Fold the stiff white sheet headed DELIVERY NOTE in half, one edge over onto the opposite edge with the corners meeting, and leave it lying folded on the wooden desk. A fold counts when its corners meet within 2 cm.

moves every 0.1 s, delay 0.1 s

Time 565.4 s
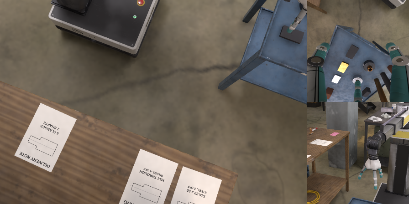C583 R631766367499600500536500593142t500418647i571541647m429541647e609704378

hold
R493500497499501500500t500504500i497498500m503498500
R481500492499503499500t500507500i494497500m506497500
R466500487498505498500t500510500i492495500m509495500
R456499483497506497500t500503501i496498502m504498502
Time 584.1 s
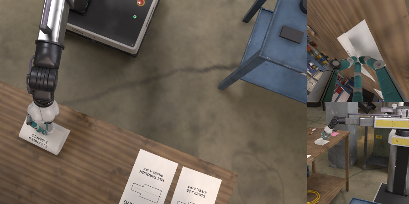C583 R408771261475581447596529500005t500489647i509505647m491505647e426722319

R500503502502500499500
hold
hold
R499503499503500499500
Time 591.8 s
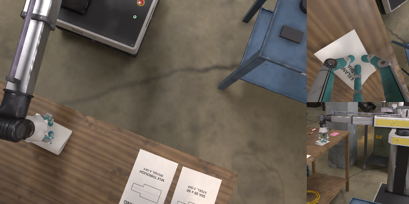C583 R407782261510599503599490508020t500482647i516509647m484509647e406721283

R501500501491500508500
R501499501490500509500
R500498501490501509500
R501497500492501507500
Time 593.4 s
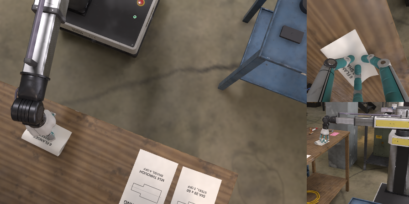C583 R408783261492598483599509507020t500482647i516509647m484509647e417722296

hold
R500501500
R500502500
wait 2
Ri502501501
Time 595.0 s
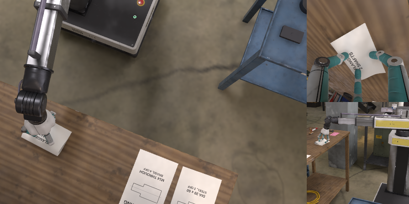C583 R406780257484593467598518504060t500464647i537521646m469518647e419723301

R498495496495501503500t500489500i517510498m490506500
R498496496494501503500t500490500i515509498m491505500
R499496497495500502500i511507500
R499497498497500501500i508505501m496502500
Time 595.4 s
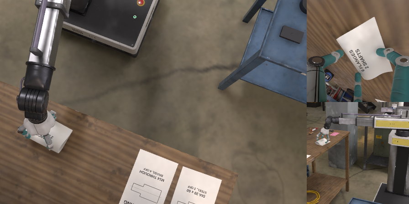C583 R405778255481590461598522502088t500451647i550529643m458524647e420723303

R500498498498500501500i506503502
Ri503502502
R500500499i502501502
Ri500501502
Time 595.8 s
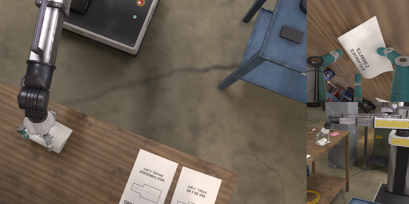C583 R405777255480590460597522501091t500449647i551529645m456526647e420723304

Ri500501502
Ri499500502
Ri499500502
Ri499500502
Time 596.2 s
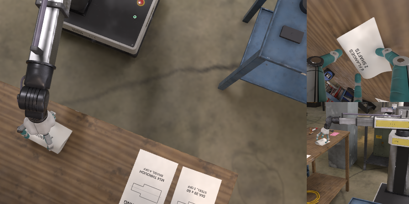C583 R405778255480590461598522502089t500449647i548528646m456526647e420723304

Ri499500502
Ri499500502
hold
R500498499
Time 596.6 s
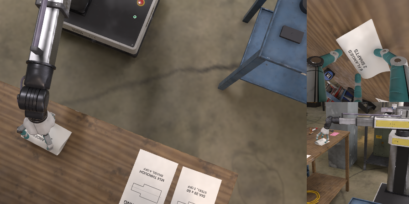C583 R404778255480590460597522501087t500449647i545526648m456526647e420723304

R500494499i501501500e501495502
R500491499e501492501
R500492500i500500499e500493501
Ri499499499
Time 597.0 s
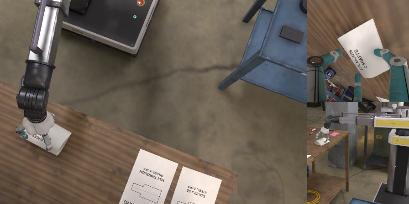C583 R404775255480589459597523501087t500449647i545527648m456526647e420721304

Ri499499499
hold
hold
R500507499507500496500
R499513498514500493500
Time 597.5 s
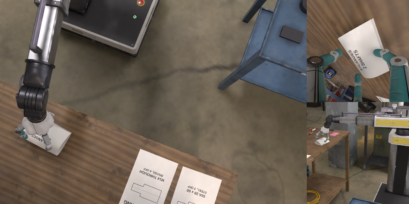C583 R404775255480589460597522501086t500449647i544526647m456526647e420720303

R498514496517500492500
R498511496516500492500
R498508497516500492500
R498506497515500492500
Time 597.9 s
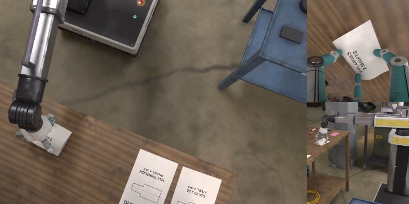C583 R404780254489597478599512505086t500449647i544526647m456526647e415720292

R499504497515500493500
R499502498513500493500
R499501498510500495500
R499500499506500497500
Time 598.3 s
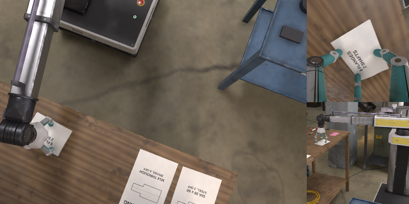C583 R404782254501600500600499506086t500449647i544526647m456526647e408720277

R500500500503500499500
hold
hold
hold
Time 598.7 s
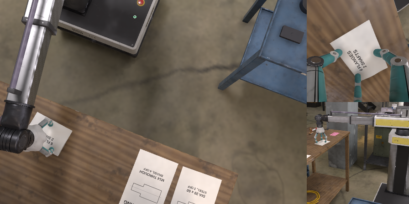C583 R404782254502600504600497506086t500449647i544526647m456526647e407720275

R500502500
R500504500
hold
hold
hold
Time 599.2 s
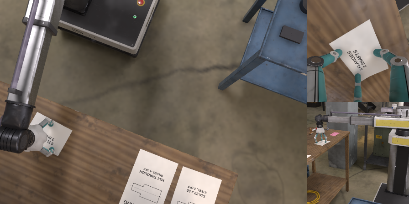C583 R404783254502600504600497506086t500449647i544526647m456526647e407721275

hold
hold
hold
R500501500
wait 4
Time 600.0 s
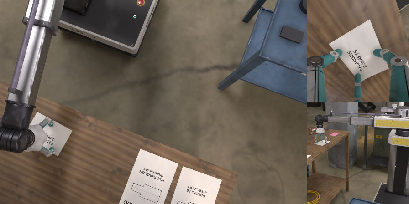C583 R404783254502600504600498506086t500449647i544526647m455526647e407722275

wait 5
R500501500
hold
hold
Rm501500500
hold
hold
R500498499t500499500
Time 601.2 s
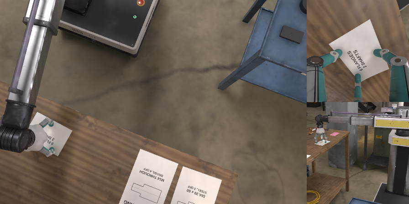C583 R404783254502600504600498506086t500449647i544526647m455526646e407722276

R500492499e499492498
R500483500e499483498
R500476501e499478499
R500475500t500501500e499476499
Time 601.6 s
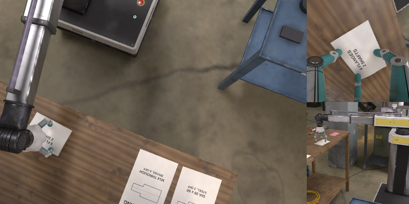C583 R404779254502600504600498506086t500448647i544526647m456526646e407719275

R500480500e499480499
R500488500e499489499
hold
hold
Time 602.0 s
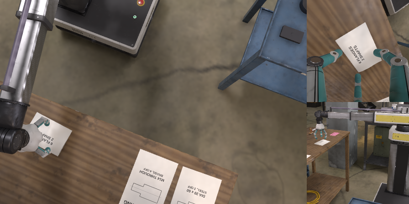C583 R404772254502600504600497506086t500449647i544526647m456526646e407710275

R503501506497500502500
R506500513492500504500
R510499521488500506500
R512497524485500507500m499500500
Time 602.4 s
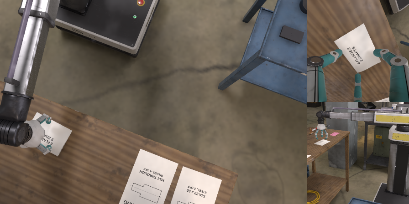C583 R405772257499600497600501506086t500449647i544526647m456526646e410711280

R513495525484500508500
R513492526483500508500
R513490525483500508500
R513488525483500508500
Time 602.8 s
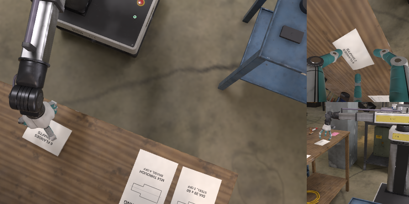C583 R410770266488596475599514504086t500449647i544526647m456525646e420711303

R513486525484500509500
R512484525484500508500
R511485520486500507500
R507488515490500505500
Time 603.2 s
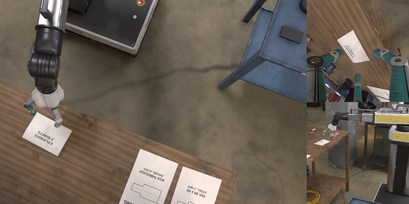C583 R415763276477585453596526499086t500449647i544526647m455525646e432711330

R503494507495500503500
R501498503
hold
hold
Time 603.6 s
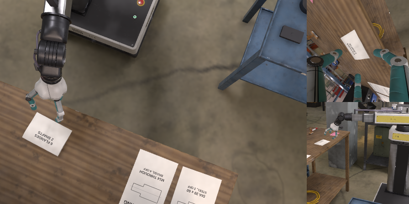C583 R416761278474582449596529498086t500449647i544526647m455525646e434711334

hold
hold
hold
hold
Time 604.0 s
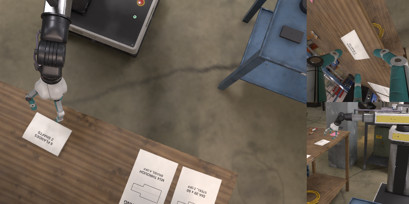C583 R416761278474582449596529498086t500449647i544526647m455525646e434711334

hold
hold
hold
hold
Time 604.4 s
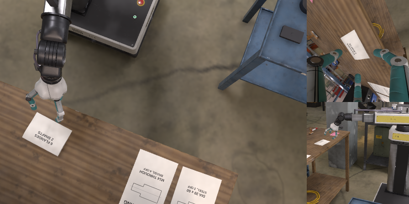C583 R416761278474582449596529498086t500449647i544526647m455525646e434711334

done
